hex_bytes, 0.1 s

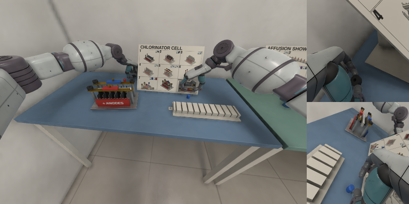R 227 358 530, 0 100 0, -99 0 17, 19, tips 25 31 133, 25 86 135, 9 54 93. L -164 394 779, 0 100 1, -61 1 -80, 13, tips 24 -34 133, 27 -80 136, 9 -55 79. Camera 415, 0 65 76, 100 0 0

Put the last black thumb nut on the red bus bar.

800800800800800800D708008008008008008008008008007FF81B7A2800800800FFF800800800800800800800800800
